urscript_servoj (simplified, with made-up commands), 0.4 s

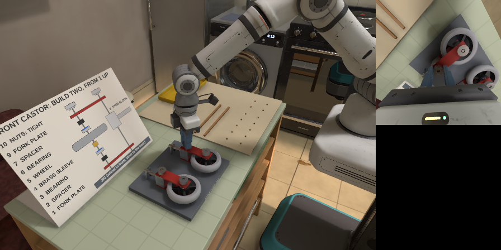R joints -44 44 85 0 50 166, 500 431 885, 0 0 -100, -85 52 0, 25. Torso joints 480. Camera 87 975 1453, 48 -65 -59, -81 -59 -1
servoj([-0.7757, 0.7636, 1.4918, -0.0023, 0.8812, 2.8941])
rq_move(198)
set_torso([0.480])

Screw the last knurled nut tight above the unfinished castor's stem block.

servoj([-0.7755, 0.7648, 1.4903, -0.0020, 0.8823, 2.8453])
rq_move(163)
